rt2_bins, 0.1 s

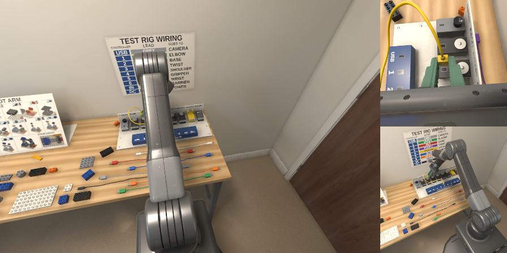R 718 97 118, 1 68 -74, 100 0 1, 16. Base. Head -12 44. Camera -86 -17 755, 70 -15 -70, -21 -98 0

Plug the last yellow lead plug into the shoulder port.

0 127 128 121 128 128 128 255 128 128 128 128 128
